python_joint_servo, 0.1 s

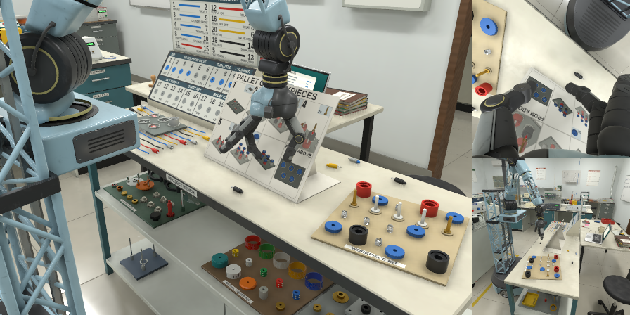R joints 49 29 20 130 -22 25 -126, 477 -249 142, 0 1 -100, -44 90 1, 55, tips 0 -40 176, 30 122 160, 0 38 178, -30 124 157. Torso joints 583. Base. Camera -310 -841 566, 68 62 -41, 67 -74 -1
arm.servo_j([0.849, 0.503, 0.352, 2.264, -0.387, 0.433, -2.207])
arm.gripper.move(0.055)
arm.move_thumb(0.000, -0.040, 0.176)
arm.move_index(0.030, 0.122, 0.160)
arm.move_middle(0.000, 0.038, 0.178)
arm.move_ring(-0.030, 0.124, 0.157)
torso.move(0.583)
base.move(0.000, 0.000, 0.000)

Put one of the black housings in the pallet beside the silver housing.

arm.servo_j([0.953, 0.543, 0.326, 2.167, -0.373, 0.481, -2.258])
arm.gripper.move(0.056)
arm.move_thumb(0.000, -0.041, 0.176)
arm.move_index(0.030, 0.126, 0.156)
arm.move_middle(0.000, 0.039, 0.178)
arm.move_ring(-0.030, 0.125, 0.157)
